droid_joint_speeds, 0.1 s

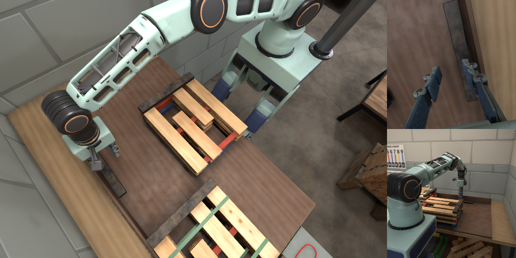R joints 16 72 26 39 -26 69 -87, 729 -91 899, 5 0 -100, 100 -4 5, 44. Torso joints 405. Base. Camera 686 197 1535, -34 -25 -91, -73 68 8

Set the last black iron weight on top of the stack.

[0.15, 0.04, 0.04, -0.03, 0.04, -0.10, -0.16, 0.97, 0.000, 0.000, 0.000, 0.00]
